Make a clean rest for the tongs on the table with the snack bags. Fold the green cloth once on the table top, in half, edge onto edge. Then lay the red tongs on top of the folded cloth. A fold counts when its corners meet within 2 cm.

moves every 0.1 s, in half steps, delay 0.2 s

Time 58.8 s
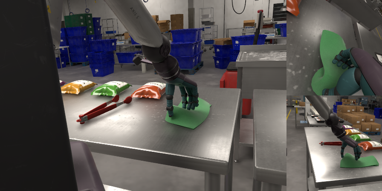C516 R524565434500600500569500573061t515508625i521584625m504584626r487584622l473584611e467448370

Rt500509500i500488500m500488500r500488500l499493499
Rt500509500i500487500m500487500r500488500l500489500
Rt500510500i500487500m500488500r500488500l500488500
Rt500511499i500494499m500494499r500495500l500489500
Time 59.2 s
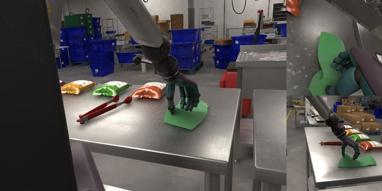C516 R524565434500600500569500573037t515517625i521570626m504570626r487569622l472574609e467448370

Rt500513499i500494499m500495499r500496500l500495500
Rt501510498i500493499m500496499r500493500l500492500
Rt502522493i499485496m501492497
Rt504535486i499477492m501487495r500493500l500494500
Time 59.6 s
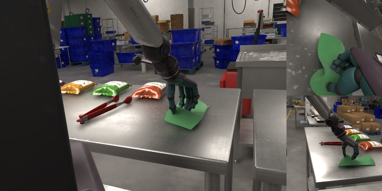C516 R524565434500600500569500573026t515523625i521565626m503564626r487562622l472563609e467448370

Rt504538485i499477491m501488495
Rl500498500
Ri498479492m500491497r501496499l500498500
Rt502531488i498480493r501495499l500497500
